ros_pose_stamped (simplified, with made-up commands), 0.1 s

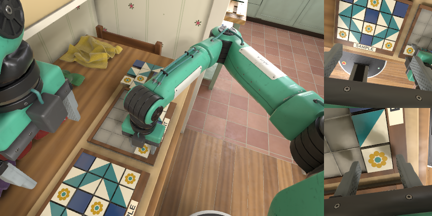R 475 -245 893, -1 1 -100, -100 8 1, 57. L 576 -82 1154, 0 0 -100, 0 -100 0, 110. Base. Camera 399 15 1435, 8 -62 -78, -96 -25 9
right_pose: {position: {x: 0.4746, y: -0.2453, z: 0.8931}, orientation: {x: 0.677, y: -0.736, z: -0.005, w: 0.001}}
right_gripper: {position: 0.0571}
left_pose: {position: {x: 0.5764, y: -0.0822, z: 1.1543}, orientation: {x: -1.000, y: 0.000, z: 0.001, w: 0.001}}
left_gripper: {position: 0.1100}
base: {forward: 0.0000, left: 0.0000, turn_left: 0.000}

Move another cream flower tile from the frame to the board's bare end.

right_pose: {position: {x: 0.4755, y: -0.2456, z: 0.8802}, orientation: {x: 0.677, y: -0.736, z: -0.006, w: 0.001}}
left_pose: {position: {x: 0.5766, y: -0.0823, z: 1.1541}, orientation: {x: -1.000, y: 0.000, z: 0.001, w: 0.001}}
base: {forward: 0.0000, left: 0.0001, turn_left: 0.000}
